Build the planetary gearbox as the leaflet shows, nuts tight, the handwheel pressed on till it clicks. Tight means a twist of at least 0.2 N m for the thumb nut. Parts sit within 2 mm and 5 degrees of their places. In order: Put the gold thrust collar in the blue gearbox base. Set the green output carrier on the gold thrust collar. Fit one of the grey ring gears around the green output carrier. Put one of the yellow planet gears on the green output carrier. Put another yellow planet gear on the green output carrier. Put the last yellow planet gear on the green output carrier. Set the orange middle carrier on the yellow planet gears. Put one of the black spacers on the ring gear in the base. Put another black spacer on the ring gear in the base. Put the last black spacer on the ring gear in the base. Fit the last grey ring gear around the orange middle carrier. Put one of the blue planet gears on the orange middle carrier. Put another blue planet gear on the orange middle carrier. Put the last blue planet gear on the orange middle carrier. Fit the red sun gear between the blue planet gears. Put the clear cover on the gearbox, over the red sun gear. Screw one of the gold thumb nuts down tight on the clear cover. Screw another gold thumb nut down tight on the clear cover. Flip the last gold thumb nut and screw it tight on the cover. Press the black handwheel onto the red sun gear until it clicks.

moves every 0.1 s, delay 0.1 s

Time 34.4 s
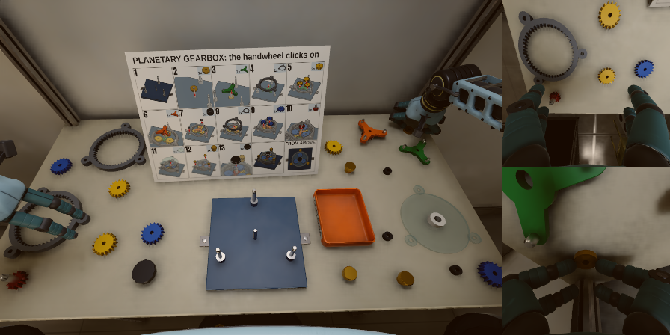C556 R622630380518593533413500548020t519481608i519518608m481517608r481483608e604554290 L407597290500600500600500502112t519566631i519434631m481434631r481566631e376557222 E499556

Rt500503499i500498499
hold
Ri500497499m500498500r500502500
hold
Rt500502500i500497500m500498500r500502500
Rt500503499i500496499m500497499r500503499
Ri500495498
R500501499t500504499i500494498m500497499r500503499
Rt500505498i500493497m500497499r500503499
Rm500497499r500503499
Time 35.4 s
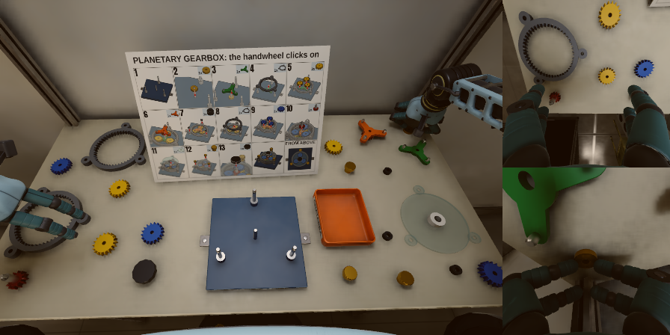C556 R622630380518593533413500548016t519484608i519516608m481511606r481489606e604554290 L407597290500600500600500502112t519566631i519434631m481434631r481566631e376557222 E499556

Ri500492496
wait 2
R500500499
hold
R497499498
R494499497
R487500495
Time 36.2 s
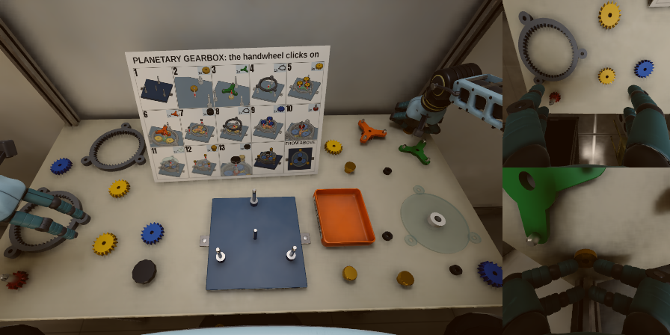C556 R621630380518593533412500548016t519483609i519516608m481510605r481490605e604554290 L407597290500600500600500502112t519566631i519434631m481434631r481566631e376556222 E499556

R480500493
R475500491t500505498i500494497m500501501r500499501
R473500491i500493497m500500501r500500501
R474500492i500492496r500501500
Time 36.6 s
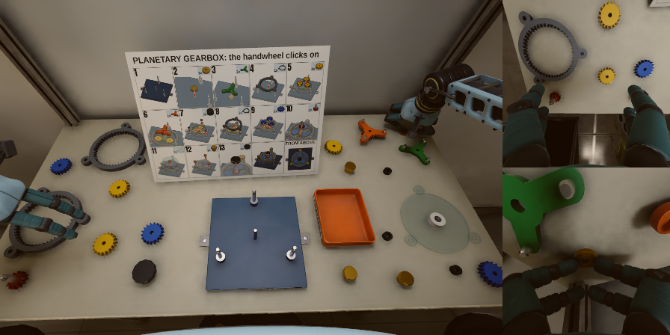C556 R616630378519593533413500549016t519484609i519516609m481510605r481490605e606552288 L407597290500600500600500502112t519566631i519434631m481434631r481566631e376557222 E499556

R478500493t500506497i500491495m500499499
R484500494
R489500496r500501499
hold
